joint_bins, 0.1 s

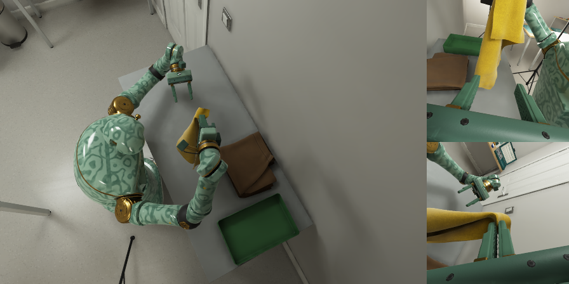R joints 140 19 -44 62 -88 104 -126, 475 -26 1376, 3 93 -38, 16 37 92, 5. L joints 77 49 -4 114 162 -109 19, 436 202 1123, 4 -92 -38, -100 -4 -1, 60. Torso joints 152. Base. Camera 391 -391 2224, 12 31 -94, 98 -19 6

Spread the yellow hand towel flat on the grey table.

128 125 128 121 132 134 116 10 128 130 126 128 128 131 125 138 128 128 128 128
